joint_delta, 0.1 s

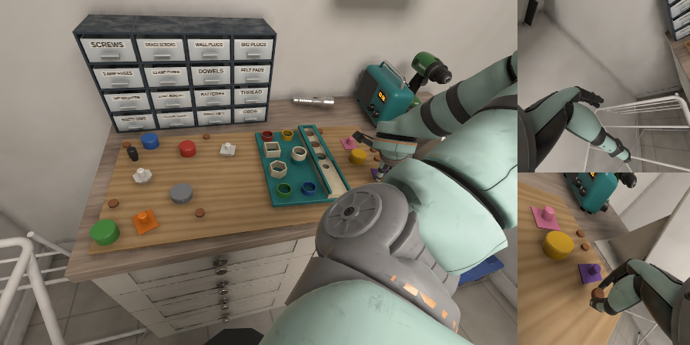R joints 45 141 -104 126 -139 55 -61, 73 -644 50, -1 0 -100, -36 -93 0, 9, tips 13 24 104, 13 54 105, 6 36 57. L joints 115 75 -69 105 125 -108 91, 480 202 369, 0 0 -100, -100 0 0, 81, tips 13 10 103, 18 -89 104, 3 -90 105. Torso joints 272. Base. Head -52 42. Camera 92 -66 492, 39 -58 -71, -78 -62 7

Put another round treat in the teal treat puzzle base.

R507507543510495491441491t501507498i501492498m500500499 L501500500500502499500500 B500500500 E501500
